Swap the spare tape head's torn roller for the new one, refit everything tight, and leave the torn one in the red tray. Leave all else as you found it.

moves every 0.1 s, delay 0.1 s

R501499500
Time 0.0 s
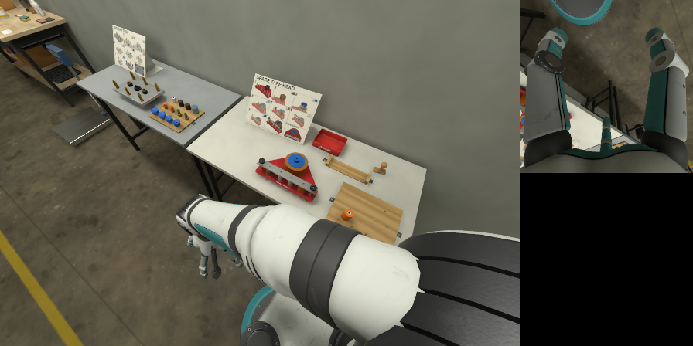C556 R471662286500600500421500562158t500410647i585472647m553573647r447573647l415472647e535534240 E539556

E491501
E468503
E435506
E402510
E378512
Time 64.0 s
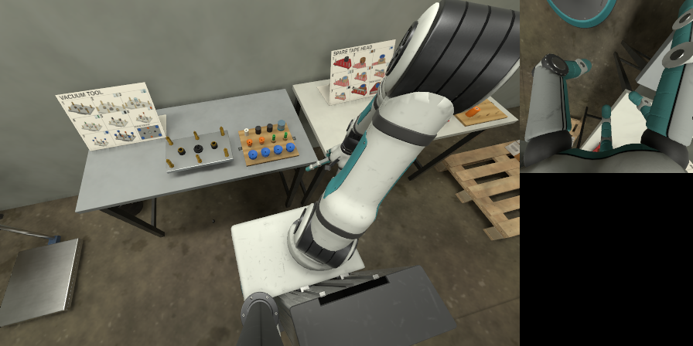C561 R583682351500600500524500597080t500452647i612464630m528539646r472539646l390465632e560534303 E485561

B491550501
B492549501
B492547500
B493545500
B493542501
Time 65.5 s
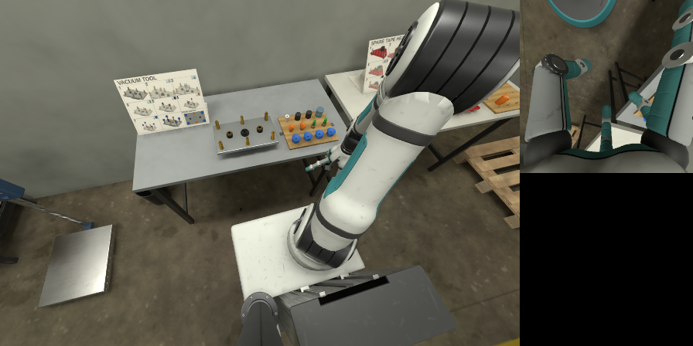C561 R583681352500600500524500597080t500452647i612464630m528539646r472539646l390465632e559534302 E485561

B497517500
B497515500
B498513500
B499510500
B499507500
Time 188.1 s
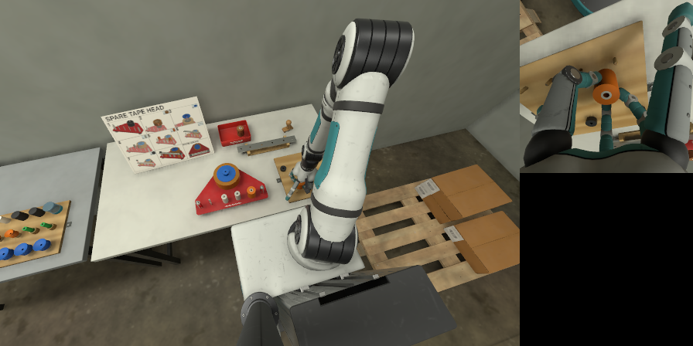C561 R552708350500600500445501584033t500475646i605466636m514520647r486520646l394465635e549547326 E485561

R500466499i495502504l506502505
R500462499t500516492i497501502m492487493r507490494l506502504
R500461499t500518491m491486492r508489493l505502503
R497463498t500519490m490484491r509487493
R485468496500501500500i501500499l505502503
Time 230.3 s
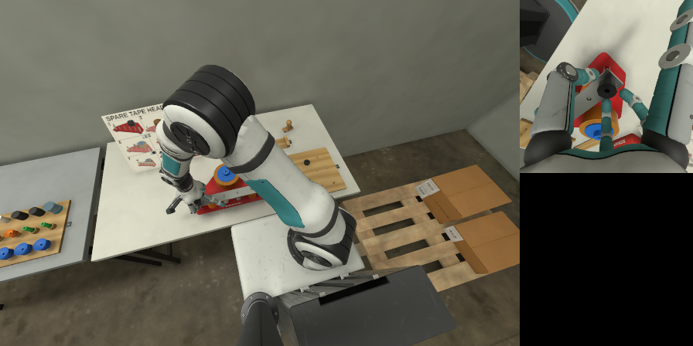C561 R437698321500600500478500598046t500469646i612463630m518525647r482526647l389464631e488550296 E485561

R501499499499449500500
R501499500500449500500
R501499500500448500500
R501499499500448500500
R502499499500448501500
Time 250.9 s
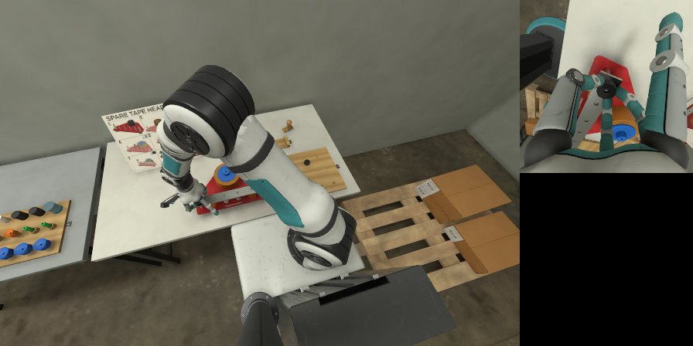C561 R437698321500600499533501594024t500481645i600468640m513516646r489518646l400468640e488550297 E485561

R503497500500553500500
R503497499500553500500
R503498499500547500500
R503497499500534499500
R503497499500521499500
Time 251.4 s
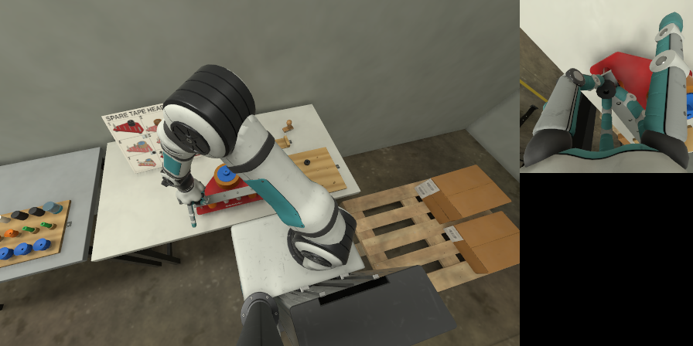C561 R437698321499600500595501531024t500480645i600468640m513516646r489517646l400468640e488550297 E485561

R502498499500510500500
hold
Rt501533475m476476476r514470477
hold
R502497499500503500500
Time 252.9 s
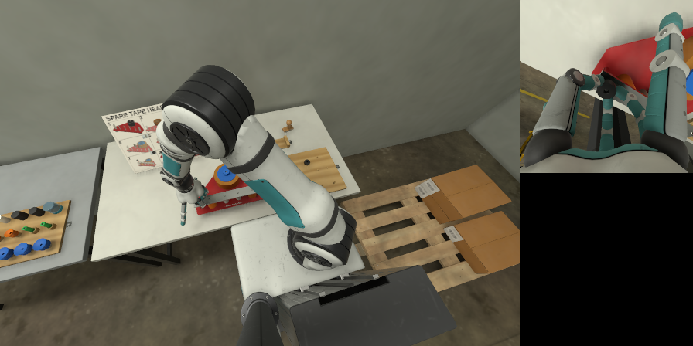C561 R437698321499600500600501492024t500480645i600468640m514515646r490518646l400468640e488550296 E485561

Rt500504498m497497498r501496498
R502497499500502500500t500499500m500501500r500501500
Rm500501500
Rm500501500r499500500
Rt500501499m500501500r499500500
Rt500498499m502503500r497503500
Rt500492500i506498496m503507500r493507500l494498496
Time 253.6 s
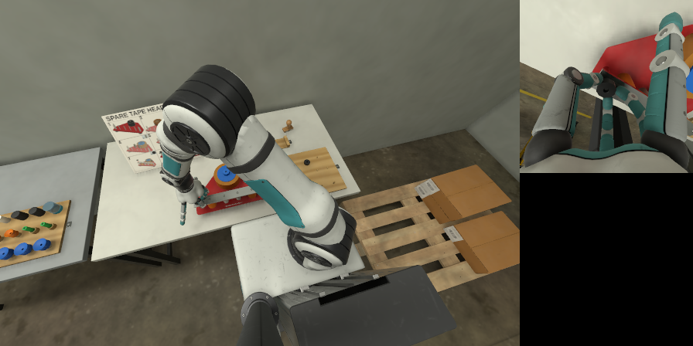C561 R437698321499600500600501490030t500477646i600468640m516517647r489520647l400468640e488550296 E485561

Rt500488500i509497493m504509500r492507500l493498495
Rt500491500i509497493
Rt500497500i507498494m502505500l496499497
R502496500t500500501m501503500l495498496
R502484500500499500500t500497501i504499497m502505500r497504500l495498496
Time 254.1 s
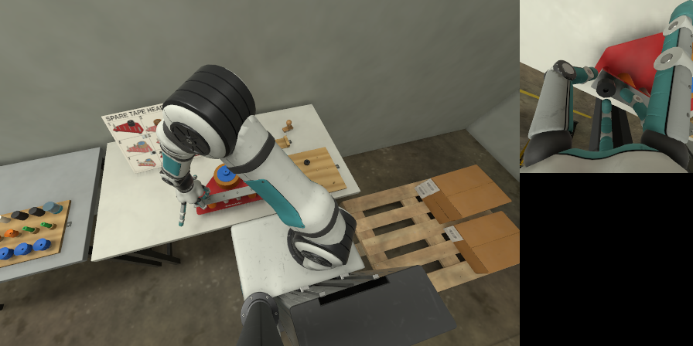C561 R437698321499600500600501490050t500466646i608465634m520526647r481527646l394466635e488550296 E485561

R507475502500496500500t500493500m504506500r495506500
R523479509500488500500t500494500i504499496r496505500l496499496
R539488517500479500500i503499497l497499497
R547495522500475500500
R549498523500473500500
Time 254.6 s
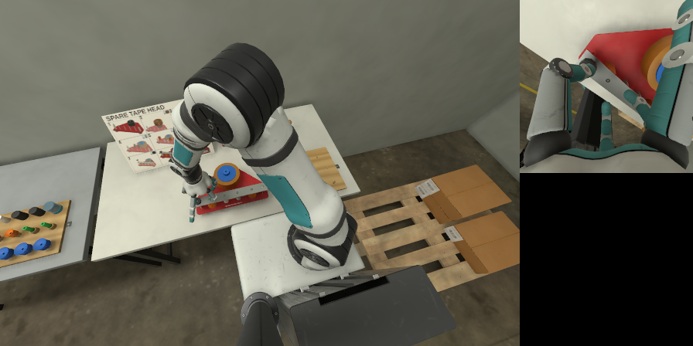C561 R448689327499600500599501513063t500460647i612464630m523532647r477532647l388464630e497543296 E485561

R549499523500472499500
R549499522500472499500
R550500522500473500500
R550500522500473500500
R550499522501472499500
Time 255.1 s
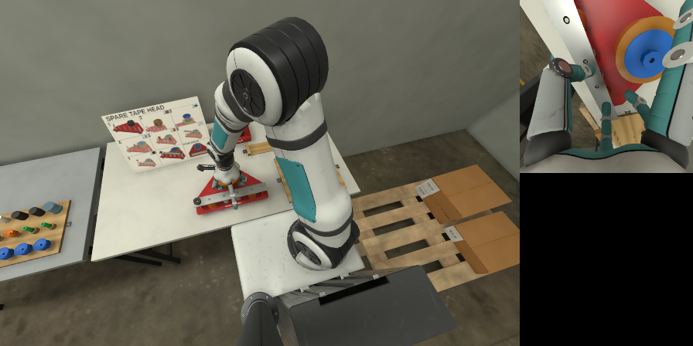C561 R475689339499600499580502560063t500460647i613464629m524532647r477532647l388463630e510539302 E485561

R549499523501472499500
R549499523500472499500
R550499522500472499500
R550499522501472500500
R550499523501473500500
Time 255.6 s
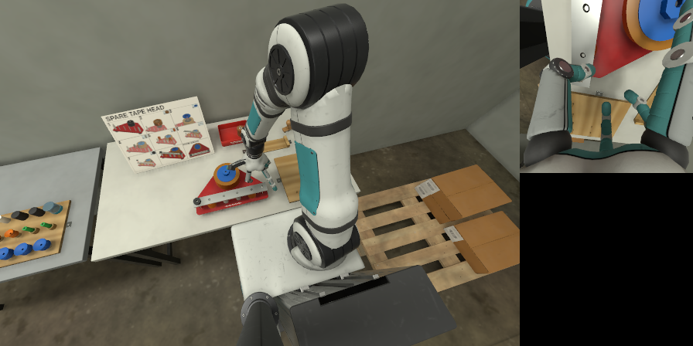C561 R503689353499600499534501594063t500460647i613464629m524532647r477532647l388463630e524537309 E485561

R550499523500473499500
R549500523500472499500
R549500523501472499500
R549499523501472499500
R550499523500472499500
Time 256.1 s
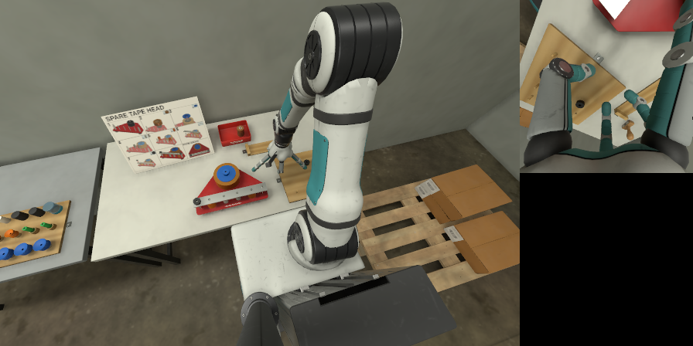C561 R530689366499600499482501598063t500460647i613464629m524532647r477532647l388463630e536539315 E485561

R550499523500473499500
R550499523501473499500
R549500523501472499500
R548502523500472499500
R544508521500475499500
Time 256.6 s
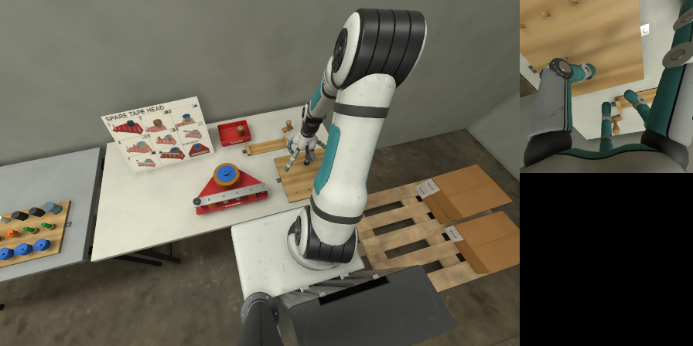C561 R556690379500600499436501577063t500460647i613464629m524532647r477532647l388463630e548544322 E485561

R531521514501483499500
R516533507501491499500
R506534502500496500500
R501527500
R500514499
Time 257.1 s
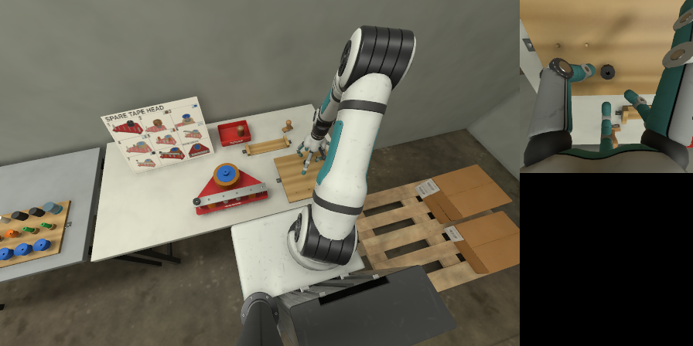C561 R565703383500600499423501564063t500460647i613464629m524532647r477532647l388463630e554553331 E485561

hold
R500499499
hold
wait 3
R499499499
hold
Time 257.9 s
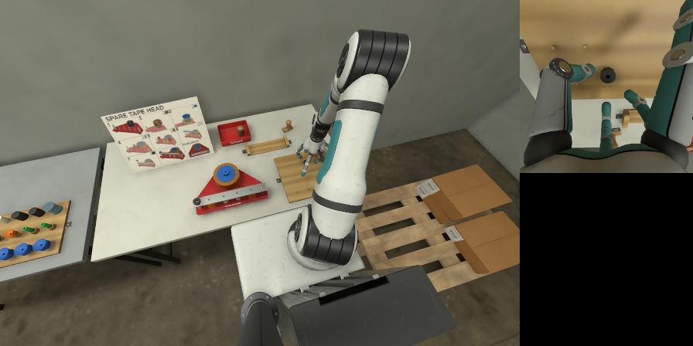C561 R565706383500600499423500564063t500460647i613464629m524532647r477532647l388463630e555555334 E485561

hold
R500501498t500501500m499500500
R500508498t500504500m497497500r502497500
R500516497t500505500m497496500r503496500
R500520497t500505500m497496500
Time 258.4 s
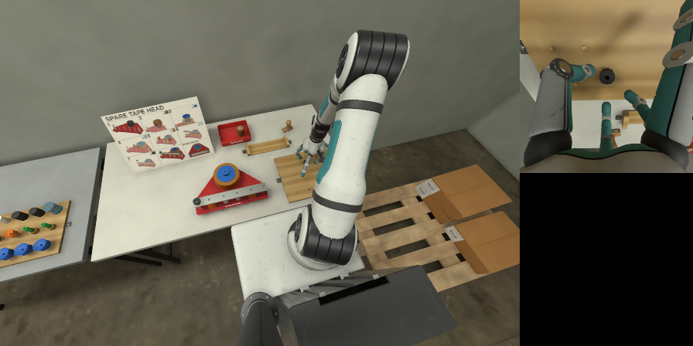C561 R565707383500600499423501564062t500461647i613464629m523532647r477532647l388463630e555556335 E485561

R500520497t500505500m497495500r503496500
R500515498t500505500m497495500r503496500
R500509499t500505500m497495500r503496500
R500504499t500505500m497496500r503496500
Rt500505500m497496500r503496500
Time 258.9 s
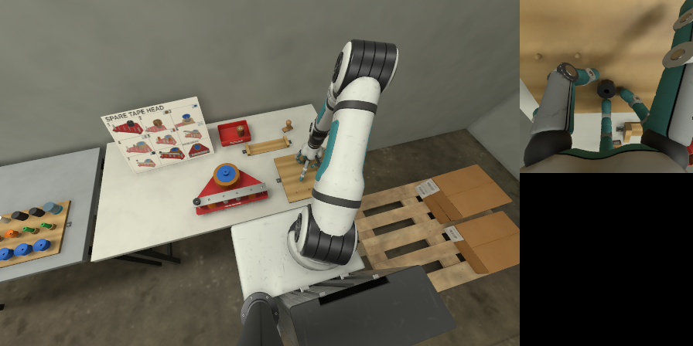C561 R564717382500600499423501564045t500470647i613464629m518524647r482525647l388463630e556562339 E485561

Rt500505500m497496500r503496500
Rt500505500m497495500r503496500
Rt500505500m497495500r503496500
Rt500505500m496495500r503496500
Rt500505500m496495500r503496500
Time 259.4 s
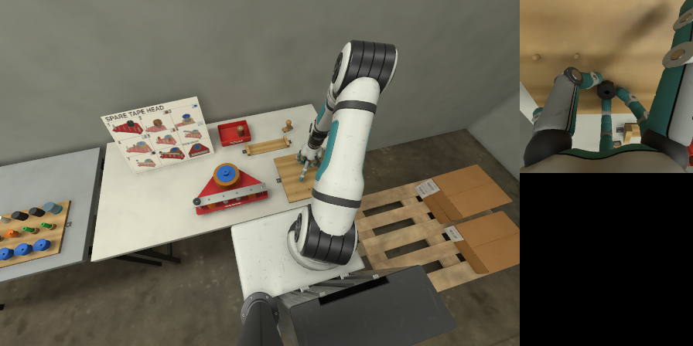C561 R564717382500600499423500564032t500477647i613464629m514519647r485521647l388463630e556562340 E485561

Rt500501499m499499499r501499499
Rt500508495i498500502m495493495r505494496l502501502
Rt500516490i494502505m491488491r509488492l506502505
Rt500521487m488484489r511484490
Rt500520488i494502505l506502505
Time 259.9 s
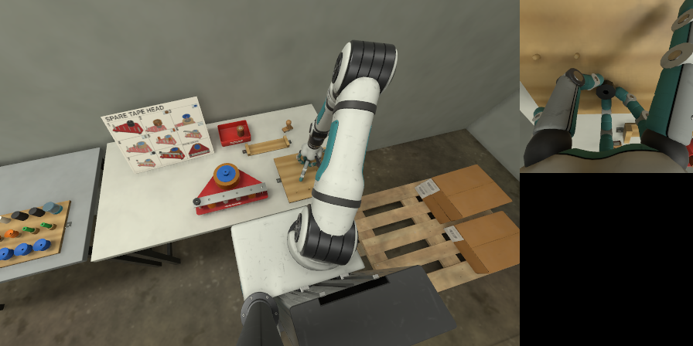C561 R564717382500600499423500564026t500480646i611464631m512517646r487518646l389464631e556562340 E485561

R500497499i494502505l506502505
R500486499t500519489i494502505l506502505
R500473499i494502504l506502504
R500463499i494502504m490484490l506502504
R499459499i494502504l506502504
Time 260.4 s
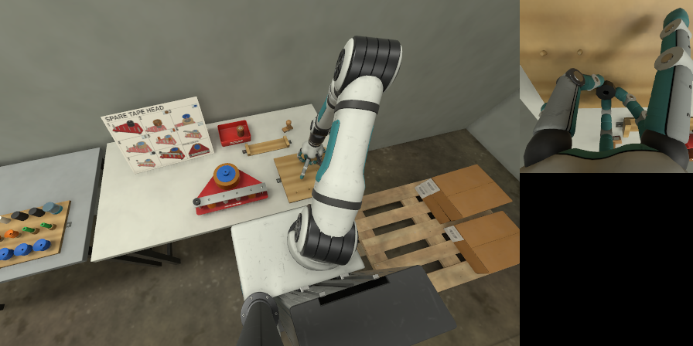C561 R564711382500600499423500564025t500480645i602467638m512517646r487518646l398467638e555558336 E485561

R497457497500496500500i493502504l507502504
R492460493500489500500
R480471485500475500500
R468483476500461500500i496501502l503501502
R461493471500453500500
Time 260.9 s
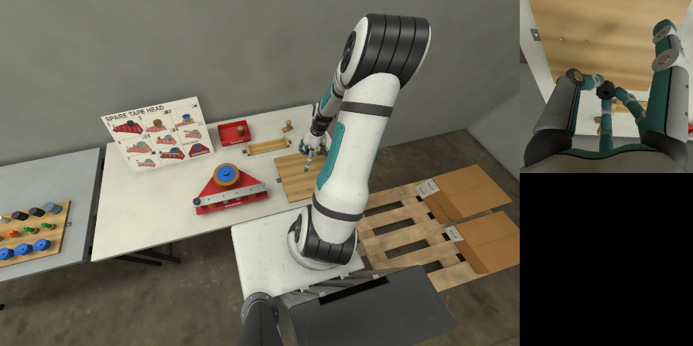C561 R560691379500600500412500548025t500480646i593470643m512516646r487518646l407470643e550544322 E485561

R459498470500449500500
R458500469499448500500
R458501469499447500500i498501501l500500499
R458501469500447501500
R459500469500448501500
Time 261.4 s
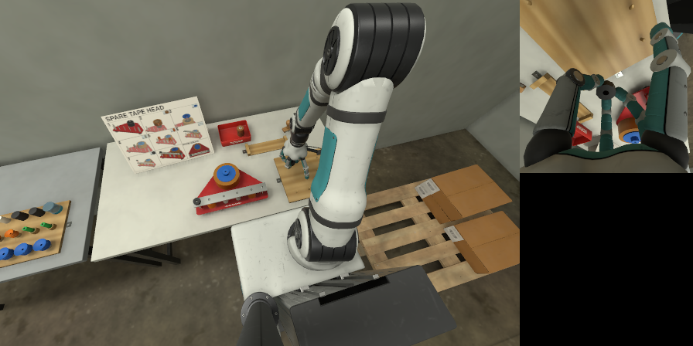C561 R538689363501600500410501456025t500480645i591471645m512516646r487518646l409470645e539538314 E485561

R459500468500448501500l502501501
R459500469500448501500
R461500471500451501500
R464500473499455501500
R473500479499465501500
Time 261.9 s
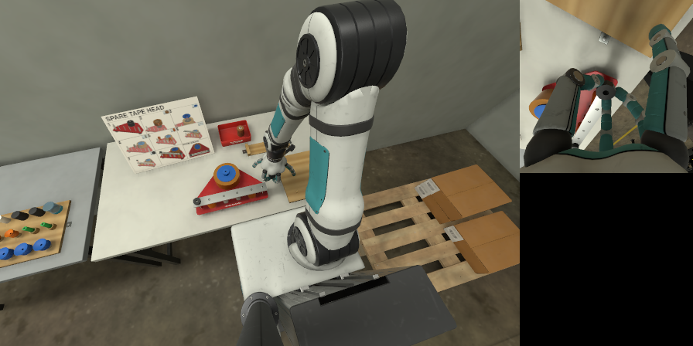C561 R515690347501600501486501401025t500480645i589471645m512516646r487518646l411471645e529535306 E485561

R482500486500477501500
R492500494500488501500
hold
R501499500
hold
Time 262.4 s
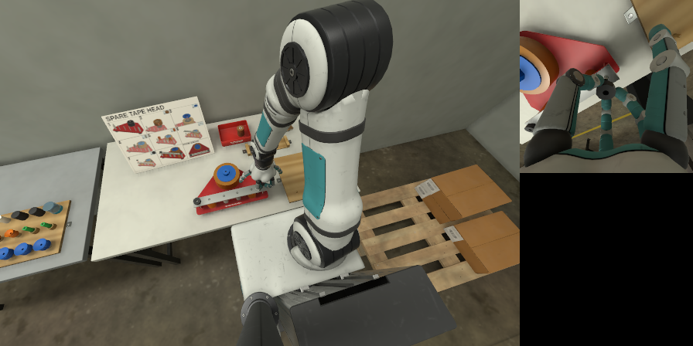C561 R507690340500600501525501403025t500480645i589471645m512516646r487518646l411471645e525534303 E485561

hold
hold
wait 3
R502500500
hold
R502499499
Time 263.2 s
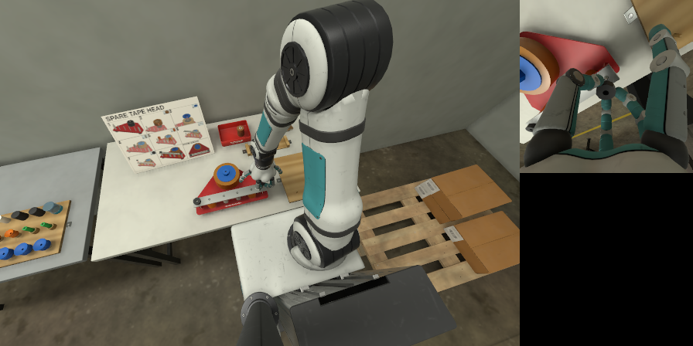C561 R507690341500600500524500403025t500480645i589471645m512516646r487518646l411471645e525534303 E485561

hold
hold
R501504499
R501509499
R501511499
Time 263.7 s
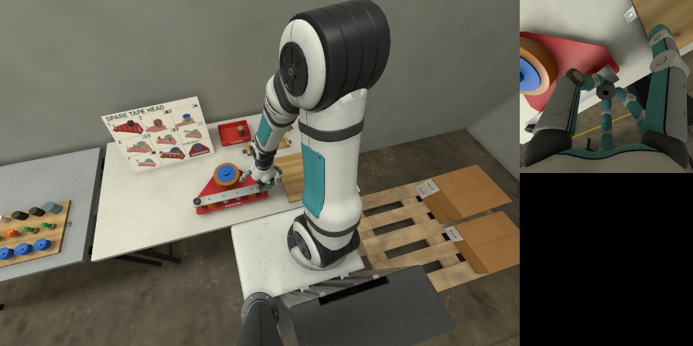C561 R507692340500600500524500403025t500480645i589471645m512516646r487518646l411471645e525535304 E485561

R501510500
R502508499
R502506499
R501505499m491483489
R501504499
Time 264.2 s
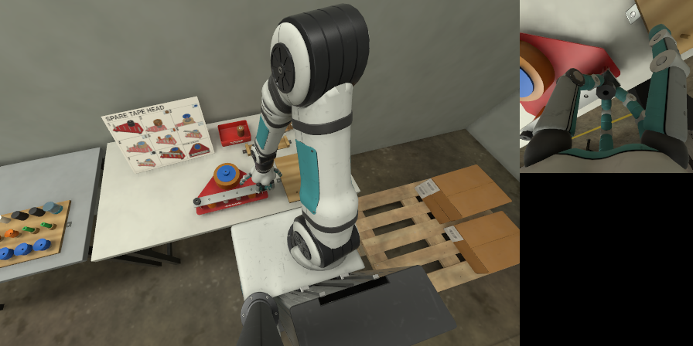C561 R507697340500600500524500403025t500480646i589471645m512516646r487518646l411471645e522538309 E485561

R501502499
hold
R502500500
Rt500519489m490484490r510485490
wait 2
R502500500500504500500t500528481i501499499m485478483r515478483l498499499
R502500500500511500500t500533475m482474478r518474478l499499499
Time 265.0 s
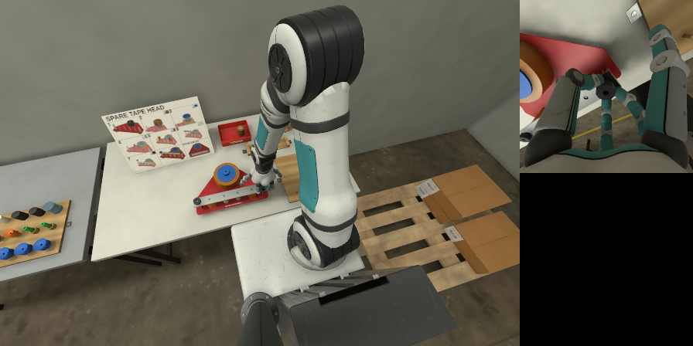C561 R507698340500600500524500403025t500480646i589471645m512516646r487518646l411471645e522539310 E485561

R502500499500522500500t500534474m482473477r518473478
R502500499500533500500i499500500
R502499500500543500500m482473478
R501499500500549500500
R501500500500552500500
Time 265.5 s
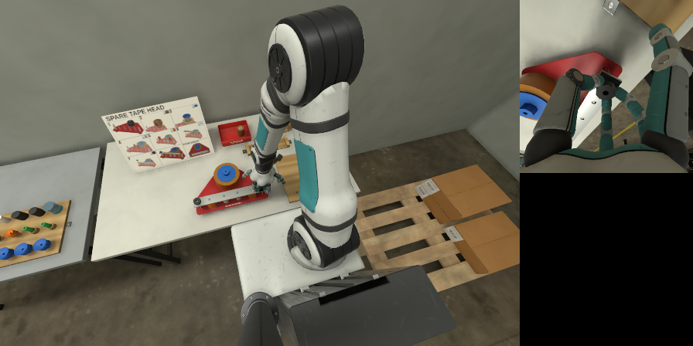C561 R507698340500600500476500403024t500481645i589471645m512516646r488518645l410470644e522539310 E485561

R502499500500552500500l501501501
R502499500500552500500
R502500500500552500500
R502499501500553500500
R502499501500553500500
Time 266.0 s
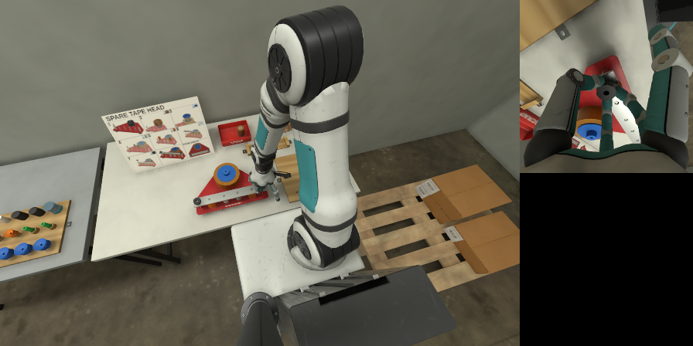C561 R507698340500600500407500464024t500481645i589471645m513516646r489518645l411471645e522539311 E485561

R502499500500552499500t500532475m480473476r516472478
R502499500500552499500
R502499500501553500500
R502499501501554500500
R502499501500555500500t500533475m478474476r514471478
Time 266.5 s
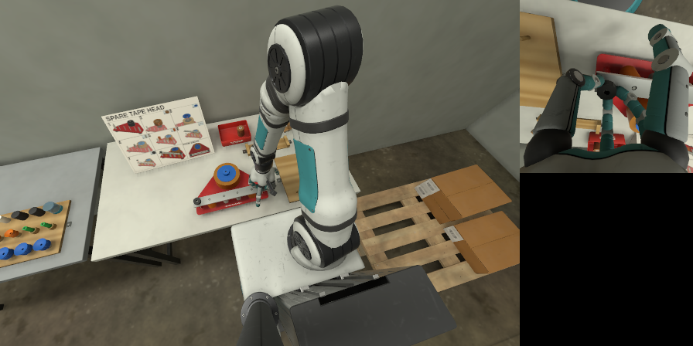C561 R507698340500600500419500558024t500481645i589471645m514515646r490518645l411471645e522539311 E485561

R503499500500555500500
R503499500500555500500
R503499500500555500500
R503499500500554500500
R503499500500553500500t501533475r513472479
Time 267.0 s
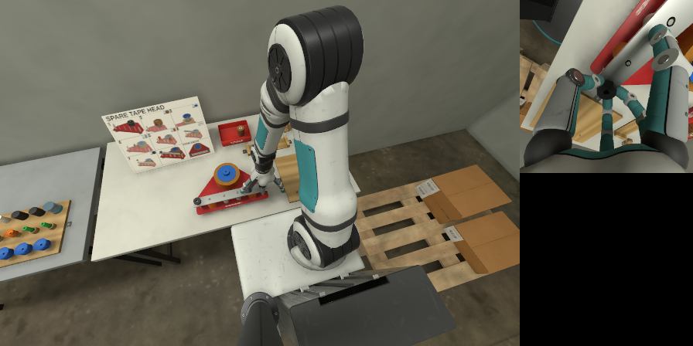C561 R507698340500600499507501600024t500480645i589471645m514515646r490518645l411471645e522539311 E485561

R503499500500553500500
R503499500500553500500
R503499500500552500500
R503499499500552500500t501534474m480475477
R503499499500552500500
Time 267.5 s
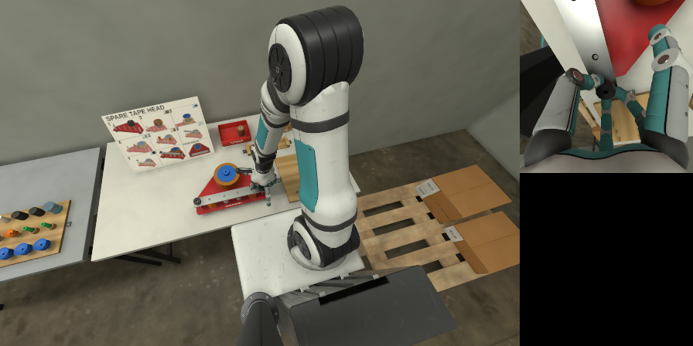C561 R507698340499600500591501540024t500480646i589471645m512515645r487516645l411471645e522539311 E485561

R503499499500552500500
R503499498500552499500
R503499498500552499500m483474479r518474479
R502499498500550500500
R502498498500539500500
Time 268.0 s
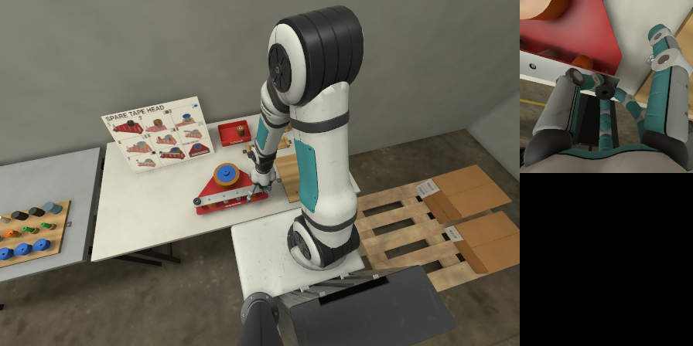C561 R507698340500600500590501456024t500480645i589471645m510516645r486516645l411471645e522539311 E485561

R502498499500526500500
R502499499500513500500
hold
hold
Rt500527482m487479485r515479485
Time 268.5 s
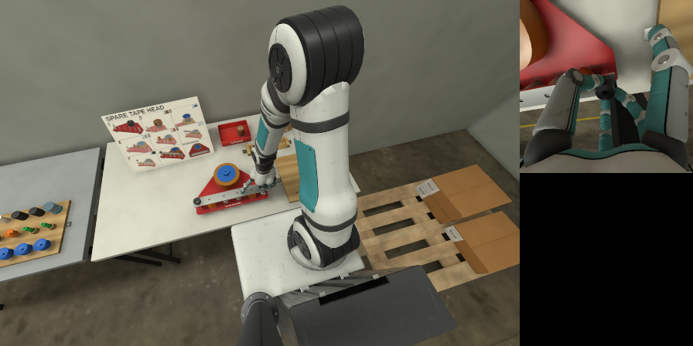C561 R507698340499600501563501422024t500480645i589471645m511516645r486516645l411471645e522539311 E485561

R501499499500498500500t500510495m495492496r505492496
Rt500499500m500501500r500500501
R501499499500498500500r500501500
R501499499500496500500t500500499m500500499r500501499
R500499499500492500500t500500499m500500499r500501499
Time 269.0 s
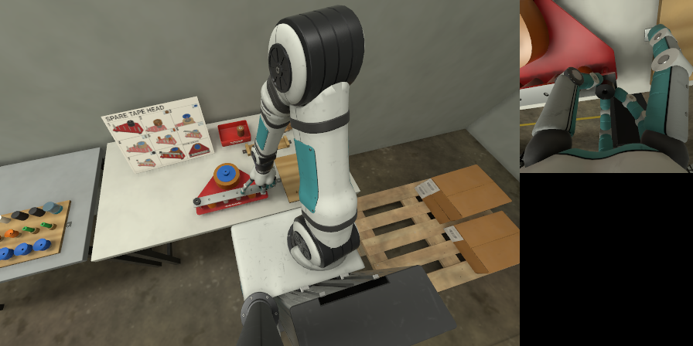C561 R507698340500600500566501425029t500477646i589471645m512518646r485518646l411471645e522539310 E485561

R501499499500482500500t500498499i502500499m502502499r499502499l498499499
R501499499500471500500t500493500i509497495m506506500r496506500l491497495
R501499499500460500500t500490501i513496493m508508501r496507501l487496492
R501499499500452500500t500493501i517495490m505506501r498506501l485495490
R501499500500449500500t500497501i512496492r499503501l487496491
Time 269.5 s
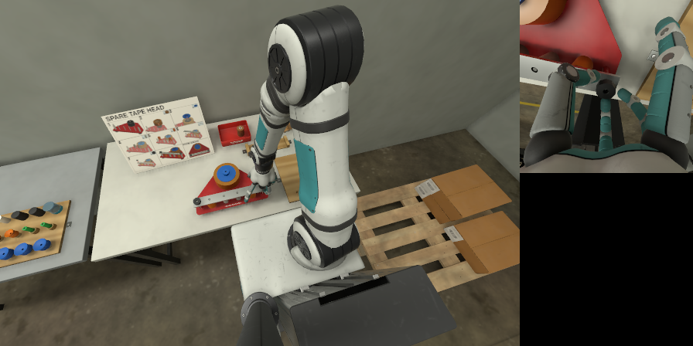C561 R506698340500600500597500476046t500468646i601467639m518525646r482524646l400468639e522539310 E485561

R502499500500448500500i510497492l491497493
R502500499500448501500i507498494l494498495
R501500499500448501500l495498496
R501499499500448500500i503499497
R501499499500448500500
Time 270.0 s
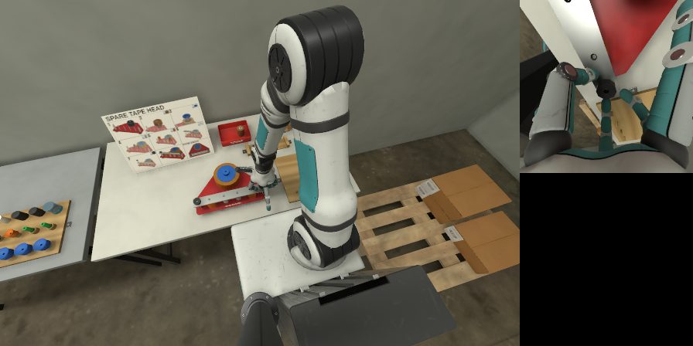C561 R506698340500600500574500568047t500468647i612464630m518525646r481525647l389464630e522539310 E485561

R501499500500448500500l499500499
R502499500500448500500l499500499
R502499499500448500500i501500500
R501499499500448500500
R501499499500448500500
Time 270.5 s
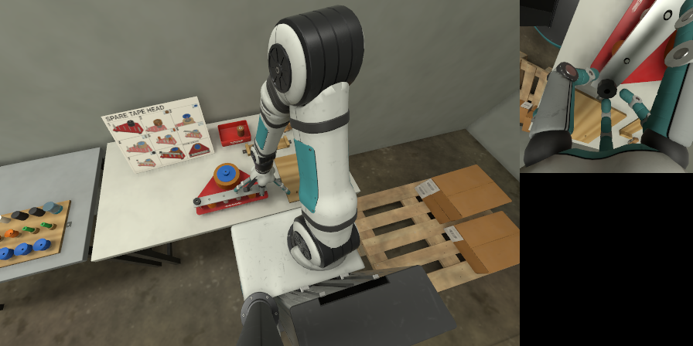C561 R507698340500600500494500600047t500468647i613463629m518525646r481525647l388464629e522539310 E485561

R501500500500447500500
R501500499500447500500
R501499499500447500500
R502499499500448500500
R502499500500448500500
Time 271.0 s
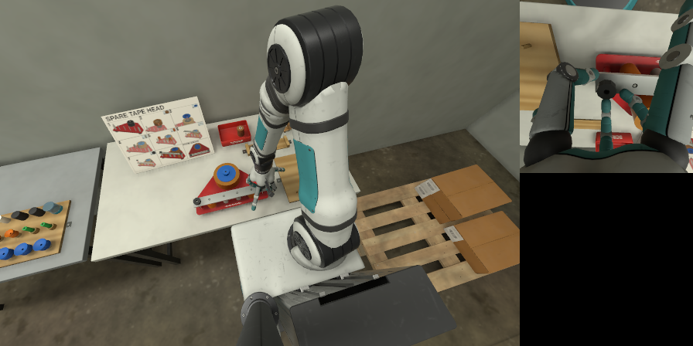C561 R506698340500600500413500549047t500468647i613464629m518525646r481525647l387464629e521539310 E485561

R502499500500448500500
R501499499500448500500
R501500499500448500500
R501500499500448500500
R501499499500448500500
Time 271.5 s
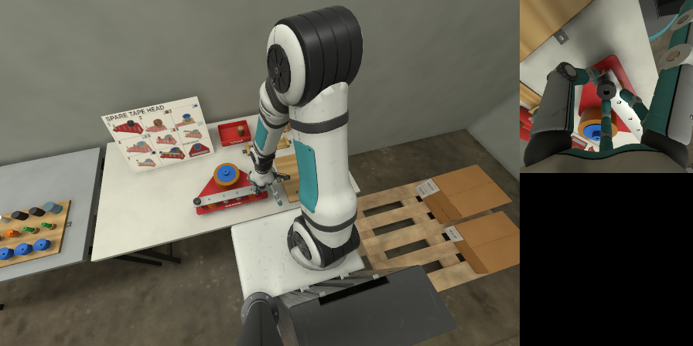C561 R506698340501600500411501455047t500468647i613464629m518525646r481525647l387464629e521539310 E485561

R502499499500448500500
R502499500500449500500
R501499500500449501500
R501499499500449501500
R502499499500459500500
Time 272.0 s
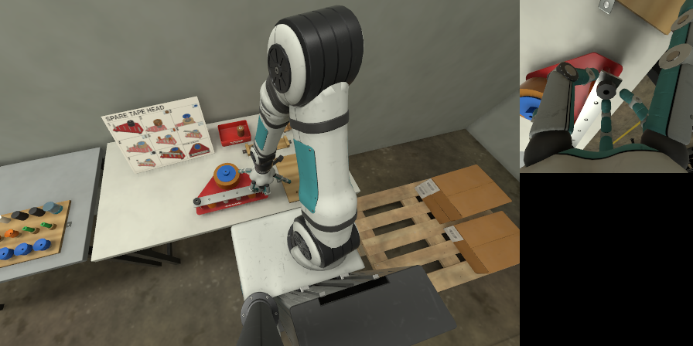C561 R506698340500600500488500401047t500468647i613464629m518525646r481525647l387464629e522539310 E485561

R502499499500472500500
R501499499500485500500
hold
R501500500
hold
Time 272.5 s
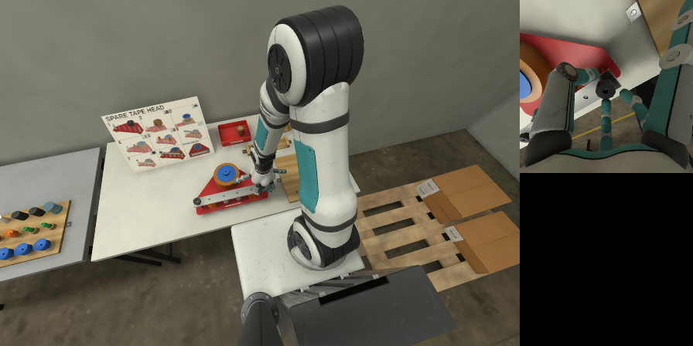C561 R506698340500600500524500403047t500468647i613464629m518525646r481525647l387464629e522539310 E485561

Rt500501500r501499500
Rt500505500m498497500r503496500
R501499499500501500500t500505500m498496500
R501499499500502500500t500505500m498496500r503496500
Rt500505500m497496500r503496500
R502499499500502501500t500505500m497496500r503496500
